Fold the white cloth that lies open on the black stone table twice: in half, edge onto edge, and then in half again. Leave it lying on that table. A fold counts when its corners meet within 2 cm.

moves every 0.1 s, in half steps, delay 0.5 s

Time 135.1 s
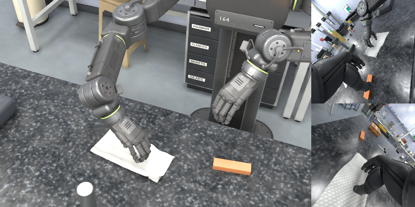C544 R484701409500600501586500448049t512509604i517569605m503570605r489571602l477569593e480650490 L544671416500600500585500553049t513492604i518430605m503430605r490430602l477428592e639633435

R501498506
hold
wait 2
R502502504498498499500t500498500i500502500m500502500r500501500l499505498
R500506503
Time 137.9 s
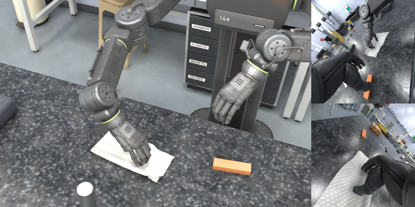C544 R484705409501600499586499449047t512509604i517568605m503568605r489567602l478568593e481653489 L545671416500600500585500553049t513492604i518430605m503430605r490430602l477428592e639633435

R500504503t501505500i500495500m500496500r500495500
Rt501505500i500494500m500496500r500495500
R500506503i500494500m500496500r500495500
Rt500504500i500494500m500496500r500495500
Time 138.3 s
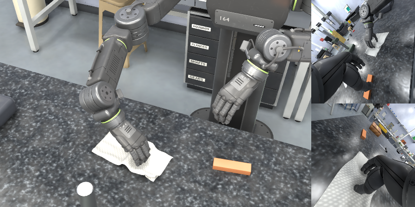C544 R484705409501600499586499449040t512511604i517564605m503564605r489562602l477570592e481653489 L545671416500600500585500553049t513492604i518430605m503430605r490430602l477428592e639633435

Rt500504500i500494500m500496500r500495500
Rt500504500i500494500m500496500r500495500
Rt500505500i501494500m500496500r500495500
Ri501494499m500496500r500495500
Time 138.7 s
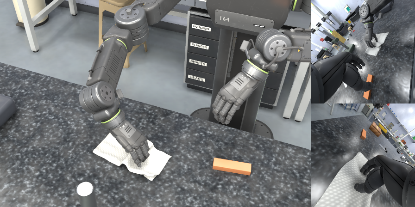C544 R484705409501600499586499449031t512515604i517558606m503559605r489556602l477575592e481653489 L544671416500600500585500553049t513492604i518430605m503430605r490430602l477428592e639633435

R499504504t500505500i500494499m500496500r500495500
Rt500505500i500495500m500496500r500495500
R501506506498500499500i500496500m500496500r500495500
R502506504t500505500i500496500m500496500r500494500
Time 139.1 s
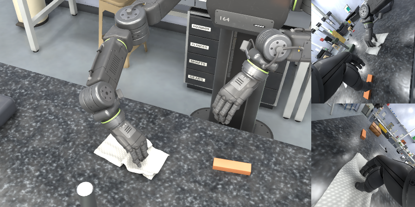C544 R484705409501600499586499449022t512518604i517552606m503554605r489550602l477575592e481653489 L545671416500600500585500553049t513492604i518430605m503430605r490430602l477428592e639633435

Rt500505500i500495499m500496500r500495500
Rt501505500m500496500
Rt501506500i500496499m500496500
Rt501506499m500496500
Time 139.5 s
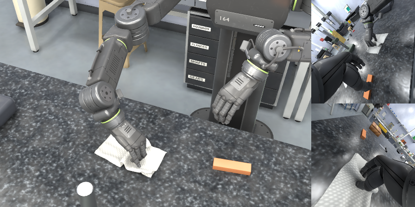C544 R484705409501600500586499449012t512523605i518546605m503549605r489544602l477575592e481653489 L544671416500600500585500553049t513492604i518430605m503430605r490430602l477428592e639633435

Rt501501499i500497499m500496500
Rt501503499i500499499
Rt501508498m500500499
Rt502513497i499497499m500500499
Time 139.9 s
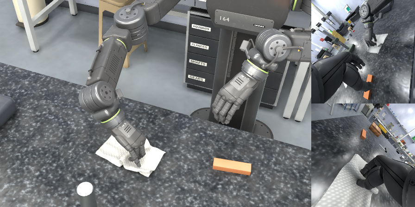C544 R484705409501600499586499449004t512526605i518541605m503544605r489539603l477575592e480653490 L544671417500600500585500553049t513492604i518430605m503430605r490430602l477428592e639633435

Rt502514497i499496499m500499499
hold
hold
R502504504t502512496i499494498
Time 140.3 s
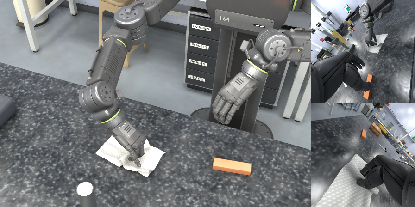C544 R484705409501600499586499449002t512526605i518540605m503540605r489538602l477575592e480653490 L545671416500600500585500553049t513492604i518430605m503430605r490430602l477428592e639633435

R502496504498502496500t502519493i499491496m501495498
R503484502496502492500t503525489i498487494m501493496l500499500
R506464499491506486500
R508444496485508479500
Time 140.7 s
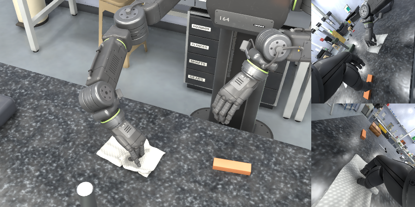C544 R484705409501600499586498449001t512529605i518542605m503542605r489538602l477575592e480653490 L544671417500600500585500553049t513492604i518430605m503430605r490430602l477428592e639633435

R516424492480512473500t504524489l500499500
R525414483476512468500t504524490
R536412474474514464500
R543418465474514464500m500492496l500499500
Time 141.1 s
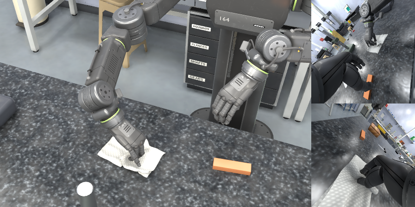C544 R484703408504600497585495448000t512531604i520541605m504542605r489538602l477574592e479653491 L544671416500600500585500553049t513492604i518430605m503430605r490430602l477428592e639633435

R548432461476514465500i496487494
R548448461478514469500e507508493
R543464467483510475500t504524489i496486493l500499500
R535474476487508481500i498485493m503492497
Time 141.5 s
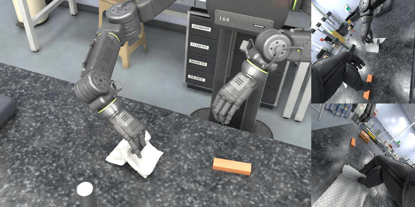C544 R488691405519597485579475444000t512531604i520541605m504542605r489538602l477573592e474652495 L544671416500600500585500553049t513492604i518430605m503430605r490430602l477428592e639633435

R523484485
Rl500499500
hold
Rm499491495
